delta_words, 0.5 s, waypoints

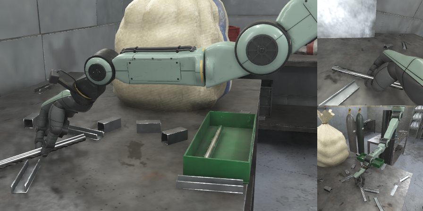R -287 342 879, -34 90 -26, -57 2 82, 4, tips 19 38 148, 22 71 150, 8 53 77, -14 50 69. Camera 373, 0 26 96, 100 1 0

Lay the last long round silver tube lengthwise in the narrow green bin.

R right 36 up 68 away 4 ccw 3 close 4t503520493i503481493m500500499r500501499
